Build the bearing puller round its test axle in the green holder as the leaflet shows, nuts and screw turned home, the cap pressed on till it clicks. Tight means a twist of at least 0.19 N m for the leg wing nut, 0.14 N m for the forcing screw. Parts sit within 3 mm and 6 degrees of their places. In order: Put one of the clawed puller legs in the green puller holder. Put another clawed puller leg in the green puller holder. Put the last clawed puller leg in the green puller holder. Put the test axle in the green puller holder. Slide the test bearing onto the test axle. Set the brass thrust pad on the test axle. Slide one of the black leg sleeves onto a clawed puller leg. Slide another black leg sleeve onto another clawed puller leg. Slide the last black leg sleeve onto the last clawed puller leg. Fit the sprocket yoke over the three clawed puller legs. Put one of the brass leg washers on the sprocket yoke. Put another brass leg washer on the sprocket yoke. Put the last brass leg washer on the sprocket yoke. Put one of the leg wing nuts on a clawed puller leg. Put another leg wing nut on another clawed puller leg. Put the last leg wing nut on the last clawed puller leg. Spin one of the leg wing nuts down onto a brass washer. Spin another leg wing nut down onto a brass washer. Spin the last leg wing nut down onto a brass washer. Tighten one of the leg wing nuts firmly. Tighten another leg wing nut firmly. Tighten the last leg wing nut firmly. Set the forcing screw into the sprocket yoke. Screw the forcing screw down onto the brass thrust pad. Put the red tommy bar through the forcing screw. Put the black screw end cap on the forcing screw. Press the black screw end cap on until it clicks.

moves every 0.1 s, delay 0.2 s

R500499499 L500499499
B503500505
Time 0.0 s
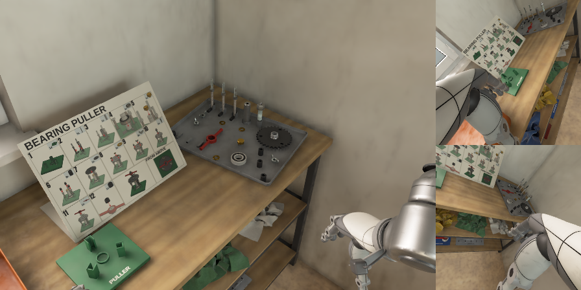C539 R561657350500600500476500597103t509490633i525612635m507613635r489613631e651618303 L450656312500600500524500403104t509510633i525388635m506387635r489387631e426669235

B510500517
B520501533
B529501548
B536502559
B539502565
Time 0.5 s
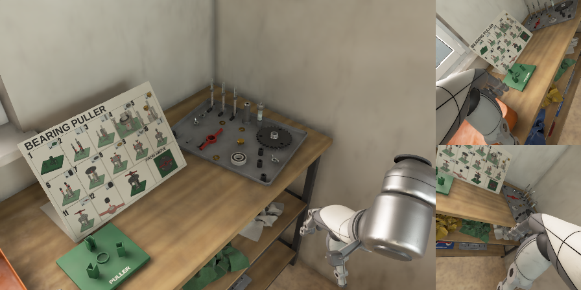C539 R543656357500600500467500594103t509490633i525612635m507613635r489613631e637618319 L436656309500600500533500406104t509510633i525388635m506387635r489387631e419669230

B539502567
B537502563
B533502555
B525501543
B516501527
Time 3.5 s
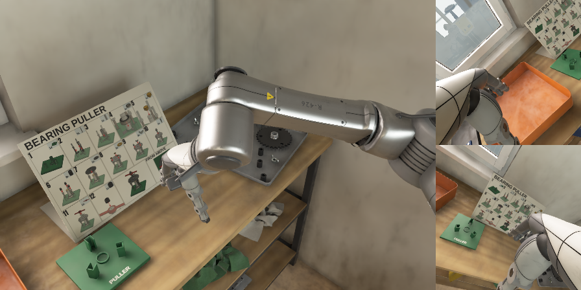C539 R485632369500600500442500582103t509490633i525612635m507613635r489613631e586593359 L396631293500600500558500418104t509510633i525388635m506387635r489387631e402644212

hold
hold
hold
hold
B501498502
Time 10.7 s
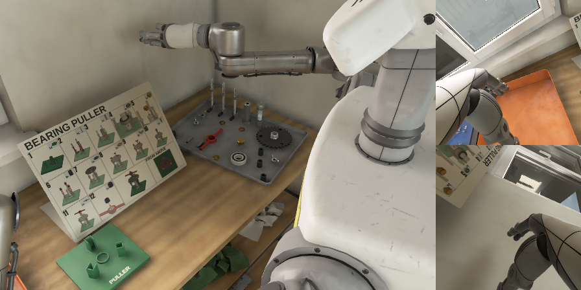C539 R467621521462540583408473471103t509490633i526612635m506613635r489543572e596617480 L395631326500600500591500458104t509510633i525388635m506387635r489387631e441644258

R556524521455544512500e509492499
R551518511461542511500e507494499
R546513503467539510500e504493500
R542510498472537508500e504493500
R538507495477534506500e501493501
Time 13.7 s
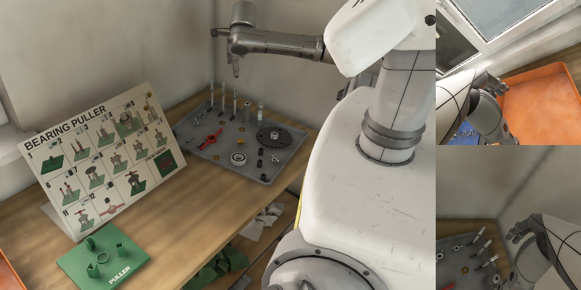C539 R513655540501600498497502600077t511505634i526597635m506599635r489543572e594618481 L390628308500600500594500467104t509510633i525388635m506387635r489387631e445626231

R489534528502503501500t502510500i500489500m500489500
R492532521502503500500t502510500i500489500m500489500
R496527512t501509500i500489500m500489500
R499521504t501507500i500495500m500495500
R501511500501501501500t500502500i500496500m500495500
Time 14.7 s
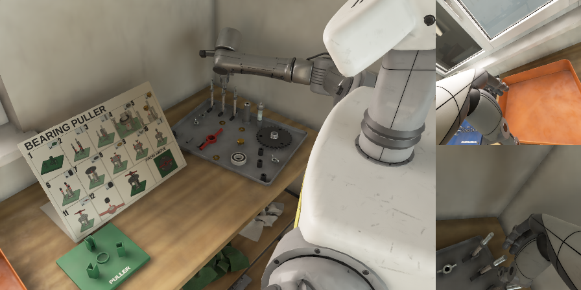C539 R507678556500600499504501600031t515526634i526574635m507574635r489543571e580629480 L389628306500600499595500468104t509510633i525388635m506387635r489387631e446625230

Rt500500501i499500500m500499500r500500501 L501499498
Rt500499500i500501500m500501500r500500501
hold
Rt500499500
Ri500501500
hold
R500503499
R499510499501500500500
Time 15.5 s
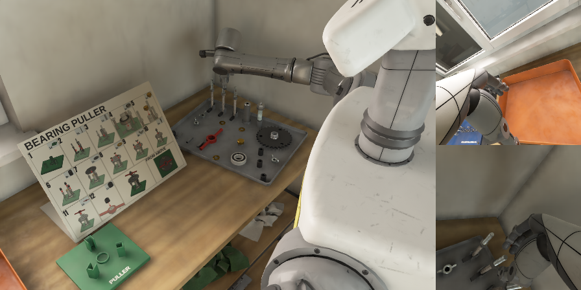C539 R507678556500600499504501600031t515527634i525575635m507574635r489543572e580629480 L389628306500600499595500468104t509510633i525388635m506387635r489387631e446625229

R499517498
R500520498
R501518499
R501513499
R501507499
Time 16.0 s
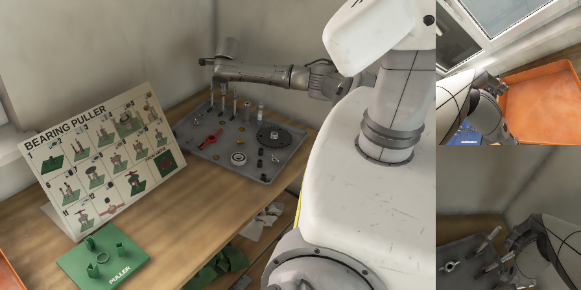C539 R506687556500600500504500600032t515527634i525575635m507574635r489543572e578634478 L389628306500600499595500468104t509510633i525388635m506387635r489387631e446625229

hold
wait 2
Rt500503500i500497500m500497500
Rt501505500i500496500m500496500
Ri500496500m500496500
Rt501504500i500496500m500496500
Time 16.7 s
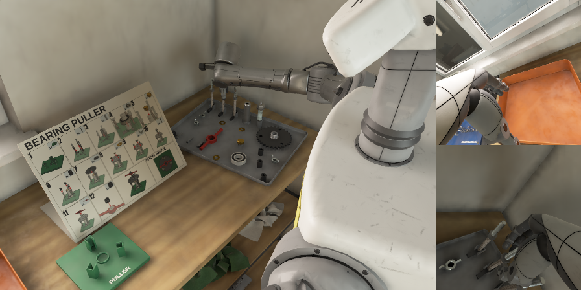C539 R506689556500600500504500600029t515528634i525573635m507573635r489543572e578635477 L389628306500600499595500468104t509510633i525388635m506387635r489387631e446625229

Rt500503500i500496500m500496500
Rt500503500i500496500m500496500
Rt501503500i500496500m500496500
Rt501504500i500496500m500496500
Ri500495500m500496500
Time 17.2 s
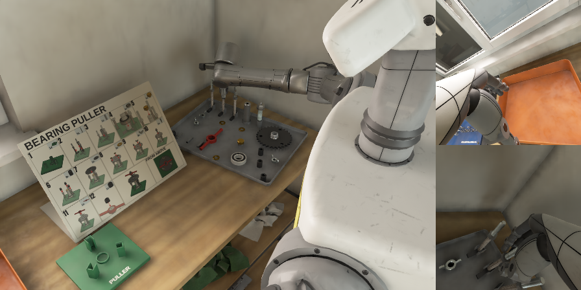C539 R506689556500600500504500600016t516534634i525567635m507566635r489543572e578635477 L389628306500600499595500468104t509510633i525388635m506387635r489387631e446625229

Rt500499500i500501500m500498500
Rt501508498i499497499m500498499r500500499
Rt502516495i499494498m500494497r500500497
Rt502522492i498490496m500492495
Rt502520493m499491496r500500497
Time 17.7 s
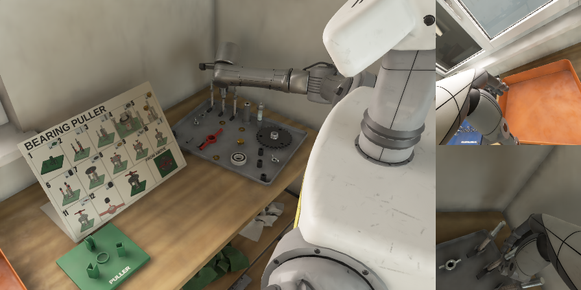C539 R506689556500600500504500600013t516535634i525565635m507564635r489543571e578635477 L389628306500600499595500468104t509510633i525388635m506387635r489387631e446625229

Rt502520493i498489496m499490496r500500497
R501495499t502519493r500500497
R501490499t501519493r500500497
R500481499500499500500t501520493r500501497
R500470498t501519493r500501497e503485506
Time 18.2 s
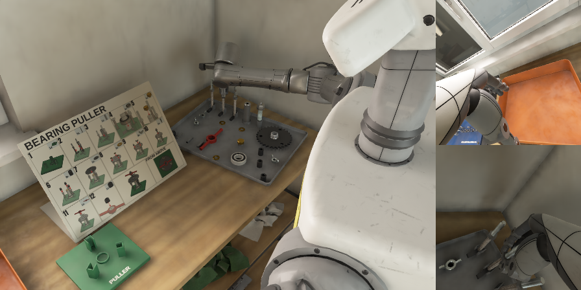C539 R506688556500600500504500600010t516537634i525565635m506563635r489543566e578634478 L389628306500600499595500468104t509510633i525388635m506387635r489387631e446625229

R497466488500497500500t501519493r500501497
R490471471500492500500t501519493
R485481458500489500500t501519493r500501498
R483490451500488500500t501519493
R482497449499488500500t501519493r500502499e507504497
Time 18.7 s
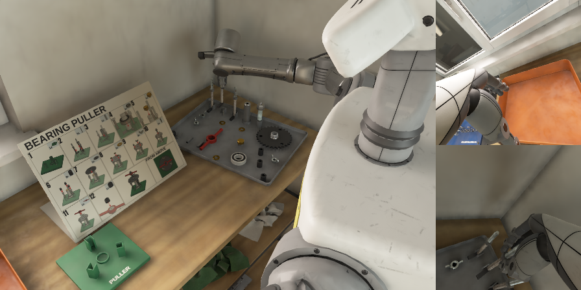C539 R503675548500600501496499600010t516537634i526565635m506562635r489545562e585628479 L389628306500600499595500468104t509510633i525388635m506387635r489387631e446625229

R481499449499489500500t501519493i498488496e503503498
R481500449499489500500t501519493
R482500448499488500500t501519493
R481499449499488500500t501519493m500492496
R480499449499488500500t501519493
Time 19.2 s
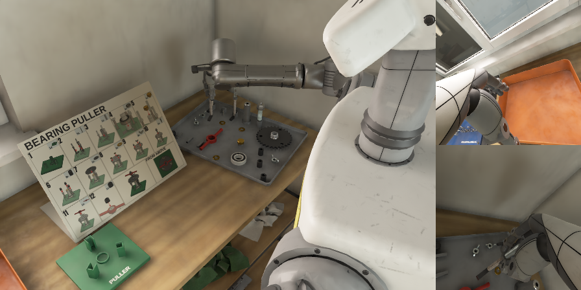C539 R493673521500600502475498597010t516537634i526565635m506562635r489547560e588631478 L389628306500600499595499468104t509510633i525388635m506387635r489387631e446625230

R479499449499488500500t501519493e487508499
R478500449499488500500t500519493
R477499451499488500500t500519493
R477499451499488500500t500519493
R476499452499488500500t500519493
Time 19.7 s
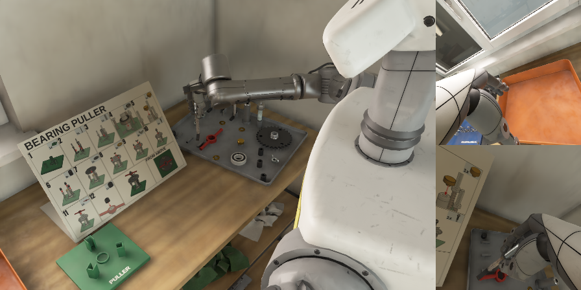C539 R482673494500600501454499589010t516537634i526565635m506562635r489547560e581637476 L389628305500600499595500468104t509510633i525388635m506387635r489387631e446625230

R475499452499488500500t500519493
R474499453499488500500t500519493e469510495
R474499453499488500500t500519493e468509494
R474499454499488500500t500519494e466510492
R474499454499489500500t500519494e465511490
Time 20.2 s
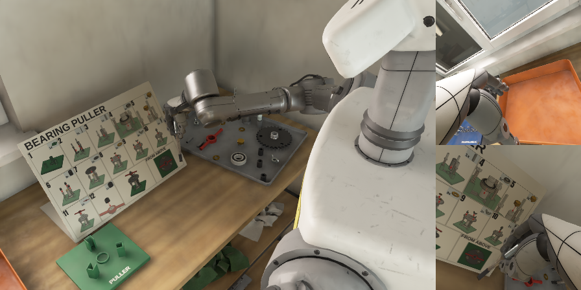C539 R468674468500600501435499576010t516537634i526565635m506562635r489547560e566643473 L389628305500600499595500468104t509510633i525388635m506387635r489387631e446625229

R473499455500489501500t500519494e464510489
R472499455500488501500t500519493e464508488
R473499455499488500500t500519493e463507486
R473498456499489500500t500519493e463505484
R472498456499488501500t500519493e463504483
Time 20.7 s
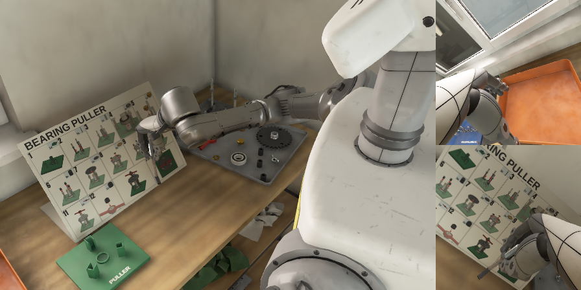C539 R452674443500600501420499560010t516537634i526565635m506562635r489547560e547648467 L389628305500600499595500468104t509510633i525388635m506387635r489387631e446625229

R471499456500488501500t500519493e464503482
R471499456500488501500t500519493e463501481
R471498457499489500500t500519493e465499481
R472499458499489500500t500519493
R473499459499489501500t500519493
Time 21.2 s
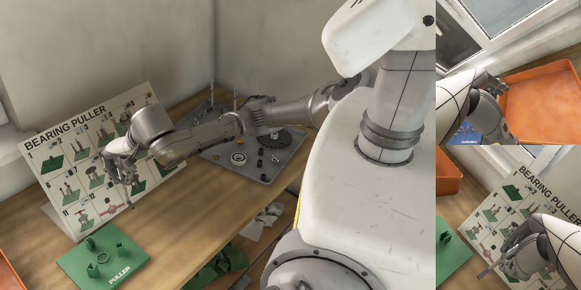C539 R436674418500600501409500541010t516537634i526565635m506562635r489547560e526649457 L389628305500600499595500468104t509510633i525388635m506387635r489387631e446625229

R475499463499490501500t500519493 L502499500
R479498469500491501500t500519493
R484498476500493501500t500519493
R489499484499495501500t500519493
R494499491t499519493m500493497
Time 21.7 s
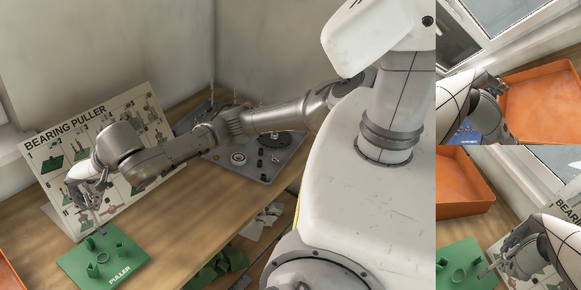C539 R422674397500600501403500523010t516537634i526565635m506562635r489547560e511648446 L389628305500600500595500468104t509510633i525388635m506387635r489387631e446625229

Rt499519493
Rt499519493
Rt499519493i497487496
Rt499519493
R501499500t499519493i497487495
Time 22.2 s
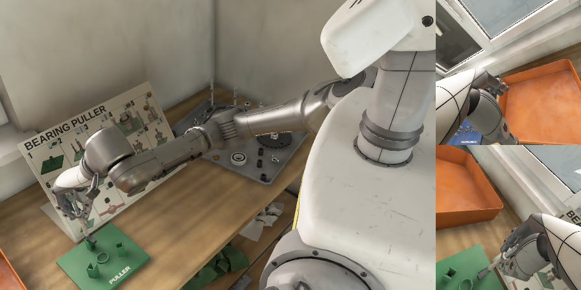C539 R419674394500600500402500520010t516537634i526565635m506562635r489547560e510648444 L389628305500600500595500468104t509510633i525388635m506387635r489387631e446625229

Rt499519493
R501499502t499519493
Rt499519493
R502499501t499519493
Rt499519493e499497502
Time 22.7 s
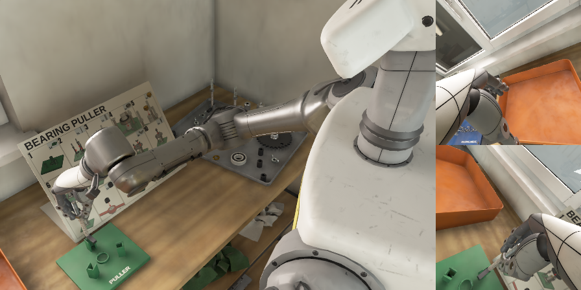C539 R419674394500600500402500520010t516537634i526565635m506562635r489547560e510648444 L389628305500600500595500468104t509510633i525388635m506387635r489387631e446625229

Rt499519493
Rt499519493
R502501501500501501500t499519493
R504502501500502502500t499519493
R505503500500503502500t499519493
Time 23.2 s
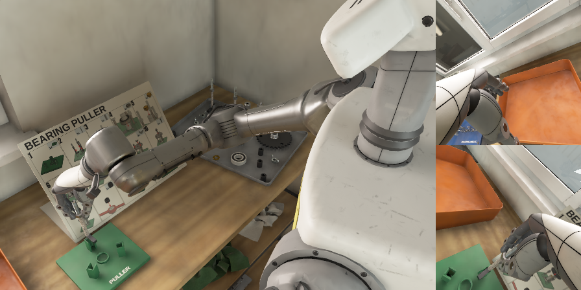C539 R419674394500600500402499520010t516537634i526565635m506562635r489547560e510647445 L389628305500600500595500468104t509510633i525388635m506387635r489387631e446625229

R504503500500503502500t499519493
R504503500500503502500t499519493
R504503500500503502500t498519493
R503503501t498519493
R501503501t498519493
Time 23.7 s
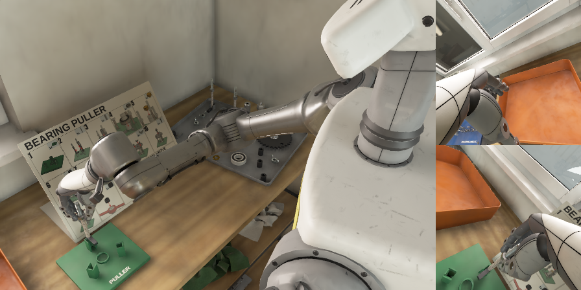C539 R420676394496600500403496525010t516537634i526565635m506562635r489547560e513650444 L389628305500600500595500468104t509510633i525388635m506387635r489387631e446625229

R501503501t498519493
R501502500t498519493
R501503500t498519493
R501504501t498519493
R501504501t498519493
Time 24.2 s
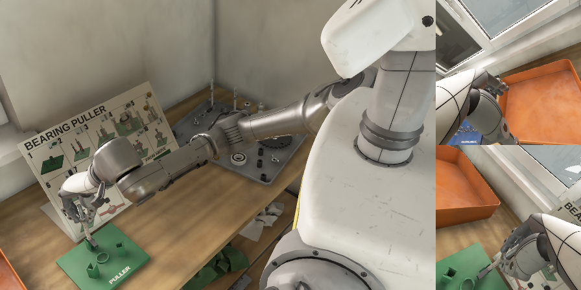C539 R420678394495600500404495526010t516537634i526565635m506562635r489547560e513651444 L389628305500600500595500468104t509510633i525388635m506387635r489387631e446625229

R500504501t498519493
R500504502t498519493
R501504502t498519493
R501504501t498519493
R500504501t498519493
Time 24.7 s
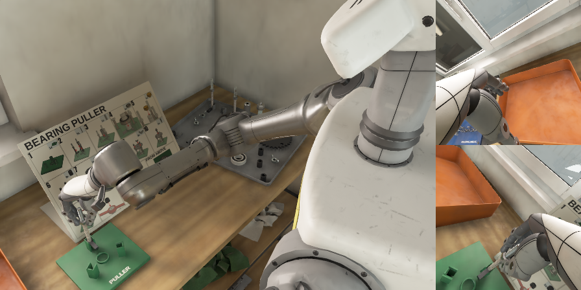C539 R420681395495600500404496526010t516537634i526565635m506562635r489547560e514653443 L389628305500600500595500468104t509510633i525388635m506387635r489387631e446625229

R500504501t498519493
R501503501t498519493
R502503500t497519493
R502503500t497519493
R501504501t497519493
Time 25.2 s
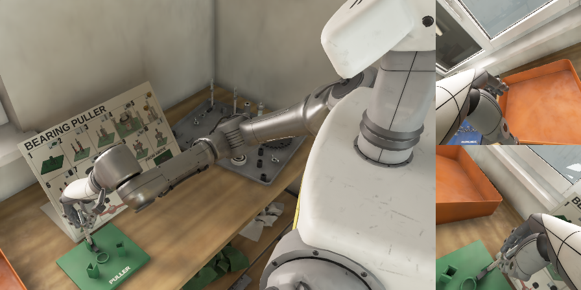C539 R419684395495600500404495526010t516537634i526565635m506562635r489547560e515654443 L389628305500600500595500468104t509510633i525388635m506387635r489387631e446625229

R501504501t497519493
R501503500t497519493
R502503500t497519493
Rt497519493
Rt497519493
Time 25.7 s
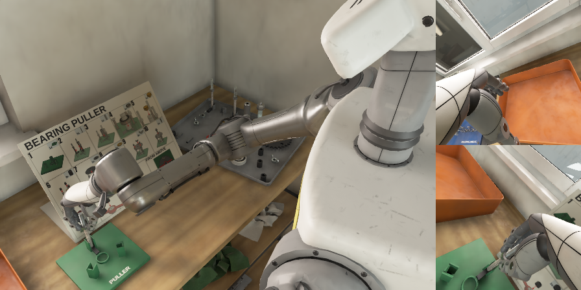C539 R419687395495600500404495526010t516537634i526565635m506562635r489547560e516655442 L389628305500600500595500468104t509510633i525388635m506387635r489387631e446625229

Rt497518493
Rt497518493
Rt497514495i498490496m500495498
Rt499505499i499497499m500498499
Rt500500501i500501500m500501500
R501499501t500499500
Ri500501500m500501500
Rt500499499m500501500
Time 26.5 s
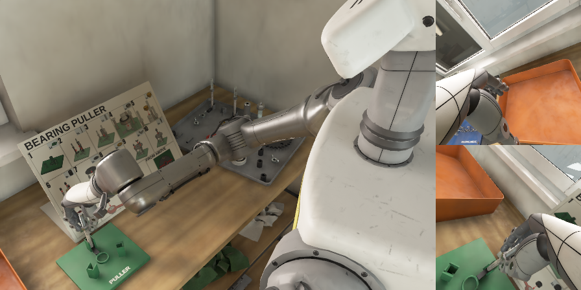C539 R420687395495600500404495526013t516536635i526567636m506563635r489547560e516655443 L389628305500600500595500468104t509510633i525388635m506387635r489387631e446625229

R501497500t500498500i500502500m500503500
R502488500t499493500i500506500m500509500r500499503
R502476500t499493500i500507500m500509500r500499506e492489504
R502464501500501500500t499495500i500504500r500499506e488483506
R504456505m501502500r500499506e488481508
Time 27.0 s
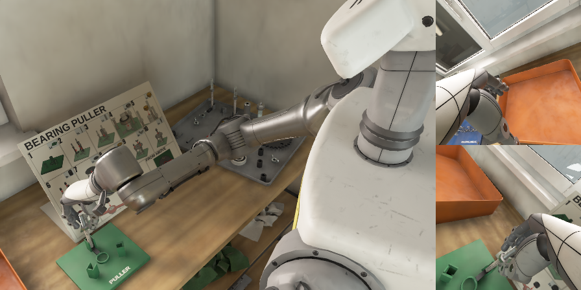C539 R420682395495600500404495526026t515529634i526572636m506571635r489546563e514653444 L389628305500600500595500468104t509510633i525388635m506387635r489387631e446625229

R513465519499501499500r500498505e502486516
R522477534499502499500e518491525
R528489543500502499500r500499502e529495529
R530496546500503499500e535497529
R530500545500503499500e537497527
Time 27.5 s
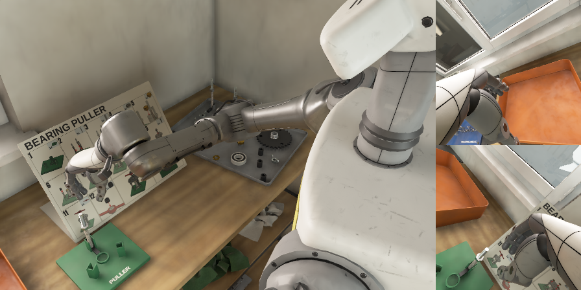C539 R427666408495600500404496529029t515527634i526573636m507573635r489544571e520646454 L389628305500600500595500468104t509510633i525388635m506387635r489387631e446625229

R529501545500502499500e539495526
R529501545500502499500e540494524
R530500545501503500500e541492522
R530500544500503500500e541490520
R529500545500503499500e542488519
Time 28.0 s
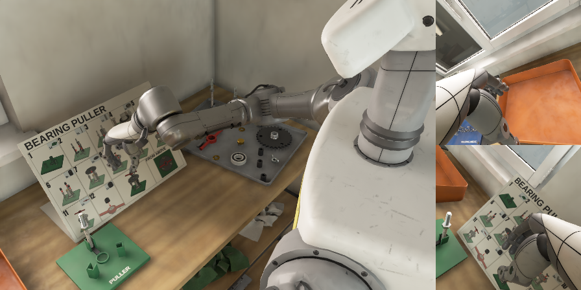C539 R443667433496600500406496534030t515527634i526573636m507573635r489543571e542644468 L389628305500600500595500468104t509510633i525388635m506387635r489387631e446625229

R529501545500503499500e541485517
R529500544e542485514
R529500544500502500500e541485511
R530500544500503499500e540481510
R530500544500503499500e537480508
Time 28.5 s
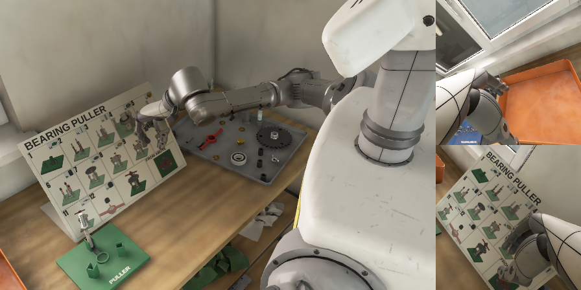C539 R459667457497600500408497538030t515527634i526573636m507573635r489543571e567636477 L389628305500600500595500468104t509510633i525388635m506387635r489387631e446625229

R529500544500503500500e536479506
R529501544500503500500
R529500544501503499500
R529500544
R529500544500503500500
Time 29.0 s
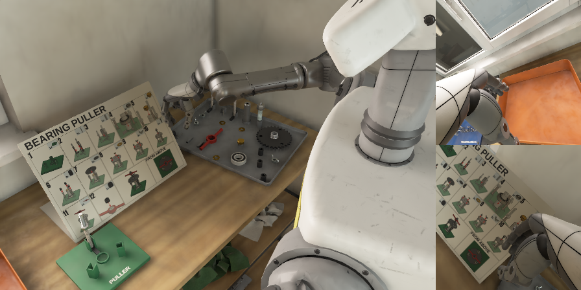C539 R474668482498600500410498543030t515527634i526573636m507573635r489543571e587623481 L389628305500600500595500468104t509510633i525388635m506387635r489387631e446625229

R529500544500503500500
R529500544500503500500
R529500543500503499500
R530500543500503499500
R529500543501503500500
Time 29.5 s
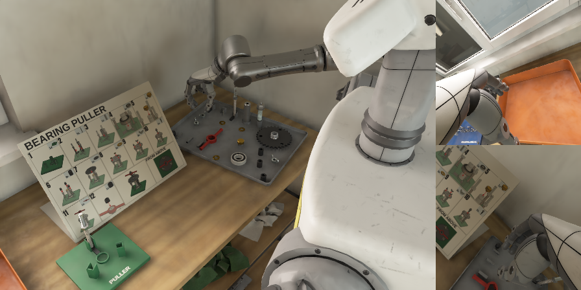C539 R490669507499600499412499547030t515527634i526573636m507573635r489543571e601610480 L389628305500600500595500468104t509510633i525388635m506387635r489387631e446625229

R529500543501502500500
R529500543500502499500
R529500544500503499500
R529500543501503499500
R528502541501503500500
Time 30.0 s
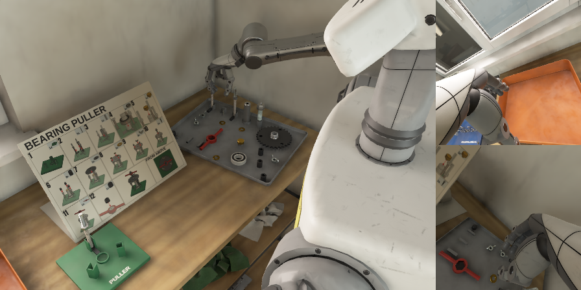C539 R506669531499600499414500551030t515527634i526573636m507573635r489543571e605601480 L389628305500600500595500468104t509510633i525388635m506387635r489387631e446625229

R525508537501503500500
R521514531
R513517518500501499500
R505518505
R501511499501501499500
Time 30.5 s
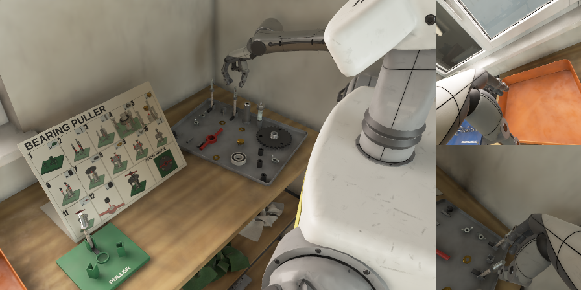C539 R517675550499600499416500554030t515527634i526573636m507573635r489543571e603605480 L389628306500600499595500468104t509510633i525388635m506387635r489387631e446625229

hold
R501498498
hold
hold
hold
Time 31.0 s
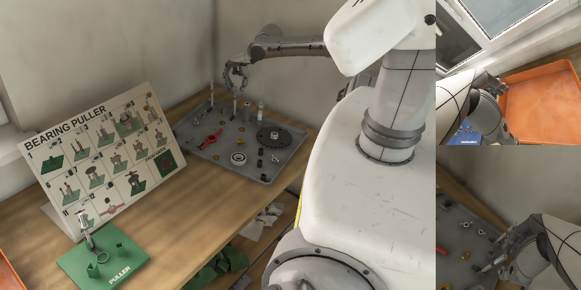C539 R518678550500600499416501555030t515527634i526573636m507573635r489543571e603607480 L389628306500600499595500468104t509510633i525388635m506387635r489387631e446625229

hold
R500498498
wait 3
R500506497
R500514496501499501500
R500518497
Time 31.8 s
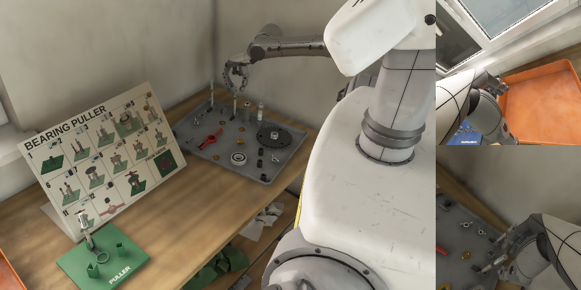C539 R517679550500600500416500555030t515527634i526573636m507573635r489543571e603608480 L389628306500600499595500468104t509510633i525388635m506387635r489387631e446625229

R501519498
R501516498
R501510498
R500504498
hold
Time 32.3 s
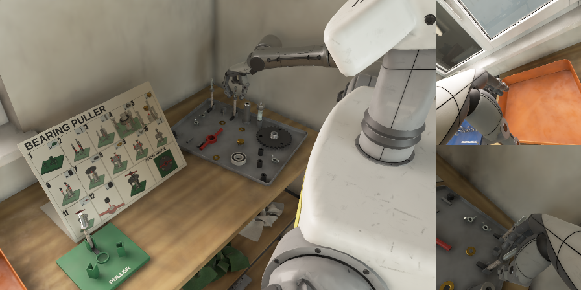C539 R517689549500600500416500554030t515527634i526573636m507573635r489543571e602614479 L389628306500600499595500468104t509510633i525388635m506387635r489387631e446625229

hold
R501498499
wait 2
Rt500503500i500496500m500497500
Rt501505500i500494500m500496500
Rm500496500
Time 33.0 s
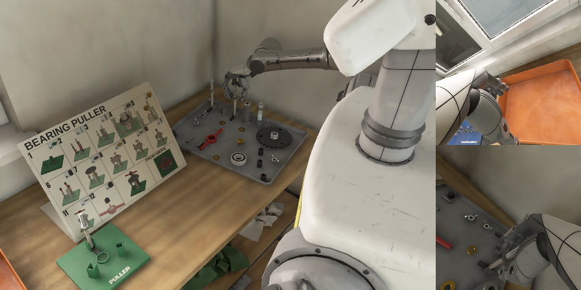C539 R517689549499600500416499554028t515528634i526573636m507573635r489543571e602615479 L389628306500600499595500468104t509510633i525388635m506387635r489387631e446625229

Rt501504500i500494499m500496500
Rt501503501i500494500m500496501
Rt501503500i500495500m500496500
Rt501504500i500495500m500495500
Rt500501500i500501500m500494500
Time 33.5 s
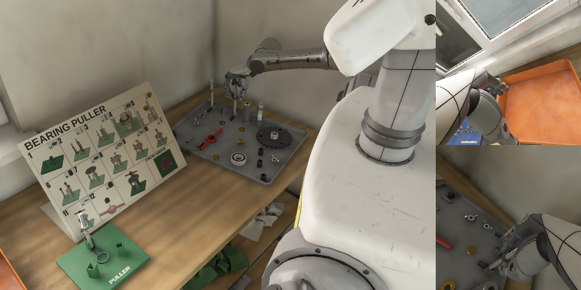C539 R517689549499600500416499554015t516534635i526564636m507566636r489543571e602615479 L389628306500600499595500468104t509510633i525388635m506387635r489387631e446625229

Rt500505499i499497499m500498499
Rt501514496i498494498m499496497r500500498
Rt502518494i498492497m499495496r500500497
Rt502516495r500500497
Rt501515495i499491497m500492497r500500497
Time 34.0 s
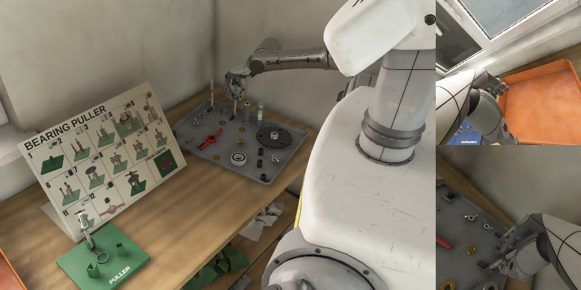C539 R517689549499600500416499554011t516536634i525562636m506565635r489544569e602615479 L389628306500600499595500468104t509510633i525388635m506387635r489387631e446625229

R500495499t501515495r500500497
R500489499t501516495r500500497
R501479498t501516495r500500497
R501468497t501517494m499491496r500501497
R495466487500502500500t501518494i497491497r500501497
